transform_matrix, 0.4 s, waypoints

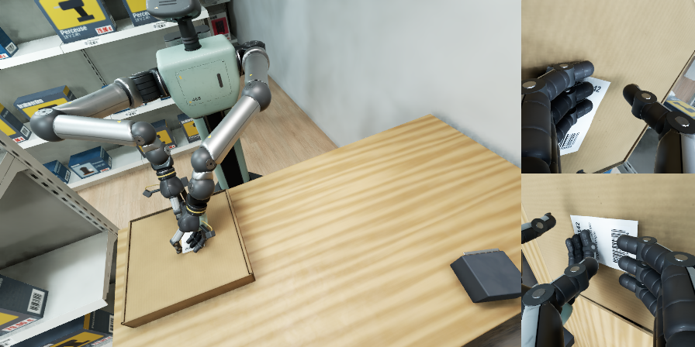R 562 -234 131, 56 -2 -83, -83 2 -56, 20, tips 0 -19 145, 23 18 146, 0 18 147, -23 18 146. L 663 -247 102, 24 -53 -82, 34 -74 58, 30, tips 0 25 145, 23 -23 147, 0 -23 147, -23 -23 147. Base. Camera 1085 -46 805, -65 14 -74, 34 93 -12
right matrix: -0.024 -0.828 0.560 0.562 -1.000 0.016 -0.018 -0.234 0.006 -0.560 -0.828 0.131; gripper: 0.020; thumb: 0.000 -0.019 0.145; index: 0.023 0.018 0.146; middle: 0.000 0.018 0.147; ring: -0.023 0.018 0.146
left matrix: 0.910 0.342 0.235 0.663 0.415 -0.743 -0.526 -0.247 -0.005 0.576 -0.817 0.102; gripper: 0.030; thumb: 0.000 0.025 0.145; index: 0.023 -0.023 0.147; middle: 0.000 -0.023 0.147; ring: -0.023 -0.023 0.147
base: 0.000 0.000 0.000

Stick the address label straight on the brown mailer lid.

right matrix: -0.023 -0.881 0.473 0.576 -1.000 0.021 -0.009 -0.239 -0.002 -0.473 -0.881 0.116; gripper: 0.022; thumb: 0.000 -0.020 0.145; index: 0.023 0.017 0.146; middle: 0.000 0.019 0.147
left matrix: 0.910 0.341 0.236 0.663 0.415 -0.743 -0.526 -0.248 -0.005 0.576 -0.817 0.100; gripper: 0.033; index: 0.023 -0.024 0.147; middle: 0.000 -0.025 0.147; ring: -0.023 -0.024 0.147
base: 0.000 -0.001 0.000
